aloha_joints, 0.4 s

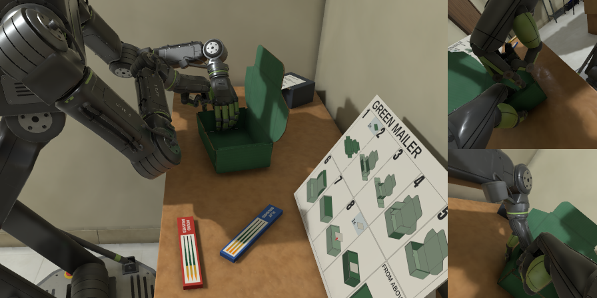R joints 37 -2 -78 104 -17 -94 69, 402 132 885, 32 5 -94, 94 14 33, 0, tips 21 45 80, 17 48 125, 6 44 75, -10 41 66, -22 39 60. L joints 29 29 -27 87 75 -85 -65, 450 148 820, 0 -7 -100, 1 100 -7, 7, tips 15 -49 123, 21 -70 124, 5 -71 124, -12 -71 120, -27 -73 109. Torso joints 442. Base. Camera 188 -946 1422, 21 83 -52, 97 -24 2
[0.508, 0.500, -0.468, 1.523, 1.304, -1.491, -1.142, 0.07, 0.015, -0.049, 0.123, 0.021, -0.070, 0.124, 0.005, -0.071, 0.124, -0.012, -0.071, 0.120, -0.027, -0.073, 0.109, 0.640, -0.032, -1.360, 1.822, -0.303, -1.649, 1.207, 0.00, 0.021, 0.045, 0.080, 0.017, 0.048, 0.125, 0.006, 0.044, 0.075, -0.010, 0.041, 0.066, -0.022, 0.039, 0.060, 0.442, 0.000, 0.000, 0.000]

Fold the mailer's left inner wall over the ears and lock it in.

[0.512, 0.498, -0.468, 1.518, 1.307, -1.491, -1.145, 0.00, 0.015, -0.058, 0.119, 0.021, -0.064, 0.123, 0.004, -0.070, 0.124, -0.012, -0.071, 0.121, -0.027, -0.073, 0.109, 0.624, -0.025, -1.374, 1.781, -0.302, -1.613, 1.223, 0.00, 0.021, 0.045, 0.080, 0.017, 0.047, 0.124, 0.006, 0.044, 0.075, -0.010, 0.041, 0.066, -0.022, 0.039, 0.060, 0.442, 0.000, 0.000, 0.000]
